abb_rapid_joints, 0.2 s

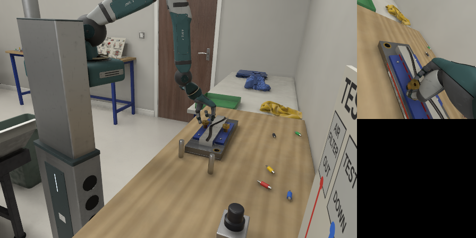R joints 47 52 123 -32 0, 392 -338 73, 0 0 -100, 68 -74 0, 20, tips 16 23 124, 15 71 126, 6 45 70. Torso joints 850. Base. Camera -550 -836 490, 77 53 -36, 58 -81 4
MoveAbsJ [47.4,52.3,122.7,-32.1,-0.1], vmax, fine, tool0;
g_MoveTo 19.6;
Set_thumb [15.8,23.2,124.4];
Set_index [14.8,71.0,125.5];
Set_middle [6.4,44.7,69.6];
Set_torso [849.6];
Set_base [0.0,0.0,0.0];

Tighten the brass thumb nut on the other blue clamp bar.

g_MoveTo 18.7;
Set_thumb [3.1,24.8,124.4];
Set_index [26.5,68.4,125.5];
Set_middle [6.4,44.7,68.8];
